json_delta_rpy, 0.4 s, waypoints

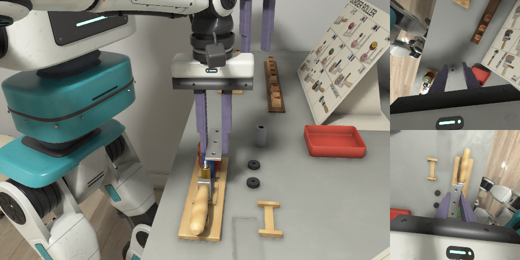R 427 -34 936, 1 0 -100, -93 -37 -1, 27. L 397 240 1040, 0 -1 -100, 60 80 0, 42. Base. Camera 665 -502 1272, -44 74 -50, 87 49 -4

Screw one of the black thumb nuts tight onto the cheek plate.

{"right": {"position": {"x": -24.5, "y": 14.8, "z": -17.2}, "rotation": {"roll": 0.1, "pitch": 0.4, "yaw": 0.0}, "grip": 0.18}, "left": {"position": {"x": 0.4, "y": -0.6, "z": -0.5}, "rotation": {"roll": 0.3, "pitch": 0.1, "yaw": -0.1}}, "base": {"forward": -0.2, "left": 0.0, "turn_left": 0.0}}
